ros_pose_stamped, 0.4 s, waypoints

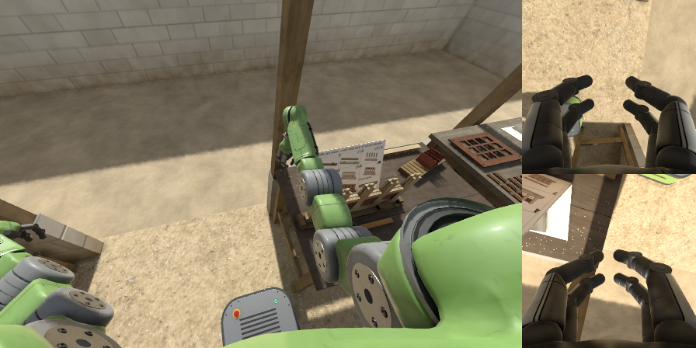R 636 -280 1020, 0 0 -100, -29 96 0, 12, tips 18 -14 147, 18 14 147, -18 14 147, -18 -14 146. L 469 686 1042, 9 11 -99, 100 0 9, 42, tips 18 29 146, 18 -30 147, -18 -29 147, -18 29 147. Base. Head -14 53. Camera 107 -16 1684, 59 -15 -80, -24 -97 0
right_pose: {position: {x: 0.6362, y: -0.2797, z: 1.0200}, orientation: {x: -0.145, y: 0.989, z: -0.001, w: 0.001}}
right_gripper: {position: 0.0115}
right_thumb: {thumb_x: 0.0181, thumb_y: -0.0138, thumb_z: 0.1465}
right_index: {index_x: 0.0184, index_y: 0.0137, index_z: 0.1465}
right_middle: {middle_x: -0.0184, middle_y: 0.0139, middle_z: 0.1466}
right_ring: {ring_x: -0.0184, ring_y: -0.0138, ring_z: 0.1464}
left_pose: {position: {x: 0.4693, y: 0.6855, z: 1.0424}, orientation: {x: -0.704, y: -0.706, z: -0.072, w: 0.007}}
left_gripper: {position: 0.0422}
left_thumb: {thumb_x: 0.0184, thumb_y: 0.0287, thumb_z: 0.1464}
left_index: {index_x: 0.0184, index_y: -0.0295, index_z: 0.1470}
left_middle: {middle_x: -0.0184, middle_y: -0.0288, middle_z: 0.1465}
left_ring: {ring_x: -0.0184, ring_y: 0.0290, ring_z: 0.1465}
base: {forward: 0.0000, left: 0.0000, turn_left: 0.000}
head: {pan: -0.247, tilt: 0.919}

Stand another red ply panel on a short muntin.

right_pose: {position: {x: 0.6377, y: -0.2784, z: 1.0195}, orientation: {x: -0.145, y: 0.989, z: -0.001, w: 0.001}}
right_gripper: {position: 0.0121}
right_thumb: {thumb_x: 0.0181, thumb_y: -0.0140, thumb_z: 0.1466}
right_index: {index_x: 0.0184, index_y: 0.0135, index_z: 0.1463}
right_middle: {middle_x: -0.0184, middle_y: 0.0141, middle_z: 0.1462}
right_ring: {ring_x: -0.0184, ring_y: -0.0141, ring_z: 0.1466}
left_pose: {position: {x: 0.4712, y: 0.6875, z: 1.0408}, orientation: {x: -0.704, y: -0.706, z: -0.072, w: 0.007}}
left_gripper: {position: 0.0425}
left_thumb: {thumb_x: 0.0184, thumb_y: 0.0291, thumb_z: 0.1463}
left_index: {index_x: 0.0184, index_y: -0.0296, index_z: 0.1470}
left_middle: {middle_x: -0.0184, middle_y: -0.0297, middle_z: 0.1465}
left_ring: {ring_x: -0.0184, ring_y: 0.0291, ring_z: 0.1465}
base: {forward: -0.0101, left: -0.0100, turn_left: -0.002}
